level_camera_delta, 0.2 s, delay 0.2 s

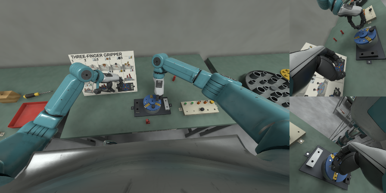R 88 525 337, 3 99 16, -9 16 -98, 14, tips 15 33 124, 24 63 125, 6 61 125. L -173 479 357, 0 100 0, -71 0 -70, 30, tips 15 -24 124, 24 -70 125, 6 -69 125. Base. Camera 650, 0 85 53, 100 0 0

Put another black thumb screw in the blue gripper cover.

R497507499500500499486t502513496i499492497m500495498 Lt500500500i500500500m500499500
